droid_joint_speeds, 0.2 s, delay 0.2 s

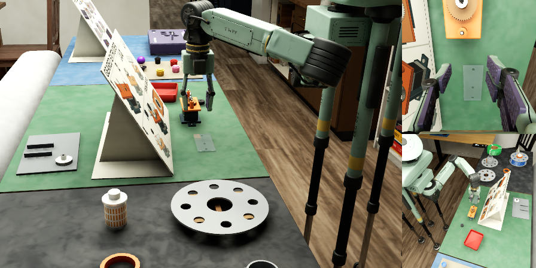R joints -80 107 69 123 64 98 41, 580 91 89, 0 1 -100, -100 -3 0, 53. Torso joints 555. Base. Camera 706 1303 549, -10 -90 -41, -99 11 1

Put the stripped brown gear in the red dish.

[0.34, 0.12, 0.07, -0.01, -0.06, -0.12, -0.32, 0.55, 0.000, 0.000, 0.000, 0.00]
